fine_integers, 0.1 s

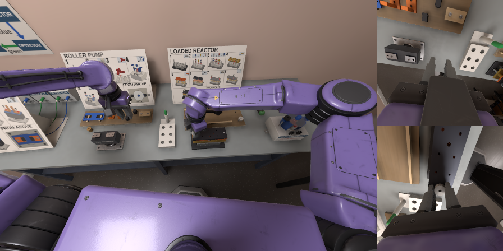R 397 3 103, 0 0 -100, -87 -50 1, 25. L 424 308 162, 0 0 -100, 15 -99 0, 25. Base. Head 5 59. Camera 117 6 620, 52 5 -85, 9 -100 0
39738,273,10323,27158,-15697,-45,2507,42422,30800,16175,-31312,-2422,34,2504,0,0,0,878,10229

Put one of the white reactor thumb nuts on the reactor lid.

39742,277,10216,21635,-22733,-65,1912,42479,30812,16147,-31308,-2422,43,2504,3,-2,-3,875,10224
